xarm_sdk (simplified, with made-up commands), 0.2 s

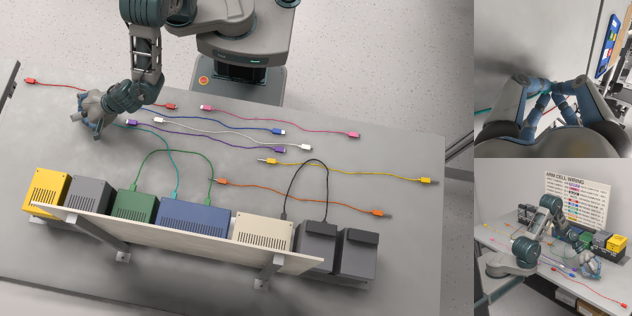R 444 -404 41, 1 -72 -69, -70 -50 51, 9, tips 0 -19 155, 9 0 151, 0 9 151, -20 0 156. Base. Camera 927 152 1248, -33 -5 -94, -17 98 1
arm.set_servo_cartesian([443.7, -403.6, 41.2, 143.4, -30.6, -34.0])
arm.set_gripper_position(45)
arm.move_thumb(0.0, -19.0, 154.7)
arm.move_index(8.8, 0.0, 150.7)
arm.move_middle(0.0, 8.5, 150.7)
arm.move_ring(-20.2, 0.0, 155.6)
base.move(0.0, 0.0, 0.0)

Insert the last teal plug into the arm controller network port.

arm.set_servo_cartesian([449.2, -399.5, 69.2, 143.4, -30.6, -27.4])
arm.set_gripper_position(0)
arm.move_thumb(0.0, 0.2, 143.5)
arm.move_index(-12.9, 0.0, 134.8)
arm.move_middle(0.0, -13.3, 133.8)
arm.move_ring(13.7, 0.0, 131.7)
